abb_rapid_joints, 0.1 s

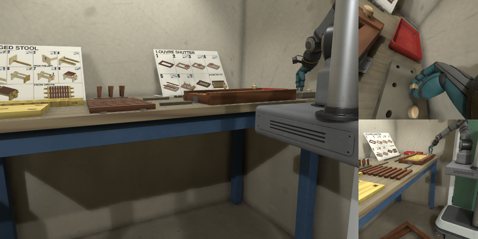R joints 70 36 42 98 -43 20 21, 505 -291 842, 2 -1 -100, 90 -43 2, 11, tips 12 25 105, 18 48 106, 4 49 105. Torso joints 455. Base. Camera -389 582 893, 94 -29 -17, -30 -95 -2
MoveAbsJ [69.9,36.2,42.2,97.9,-43.5,19.8,20.9], vmax, fine, tool0;
g_MoveTo 11.1;
Set_thumb [12.4,25.1,104.7];
Set_index [18.3,48.3,106.3];
Set_middle [3.8,49.4,104.5];
Set_torso [455.0];
Set_base [0.0,0.0,0.0];

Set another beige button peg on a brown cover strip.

MoveAbsJ [71.4,35.3,44.3,97.5,-42.0,21.6,19.4], vmax, fine, tool0;
g_MoveTo 0.0;
Set_thumb [13.4,33.0,102.7];
Set_index [17.4,40.3,103.7];
Set_middle [3.8,47.3,104.5];
Set_base [-0.1,0.0,0.0];
